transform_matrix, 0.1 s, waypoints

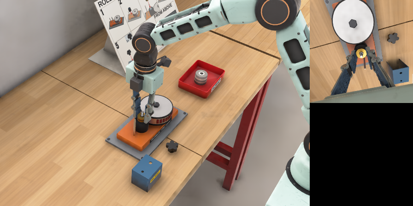R 552 68 956, 0 0 -100, -100 0 0, 28. Base. Camera 27 882 1890, 38 -64 -67, -83 -56 7
matrix: 0.003 -1.000 -0.002 0.552 -1.000 -0.003 -0.002 0.068 0.002 0.002 -1.000 0.956; gripper: 0.028
base: 0.000 0.000 0.000

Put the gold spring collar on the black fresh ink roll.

matrix: 0.010 -1.000 -0.005 0.552 -1.000 -0.010 0.002 0.068 -0.002 0.005 -1.000 0.951; gripper: 0.000
base: 0.000 0.000 -0.001
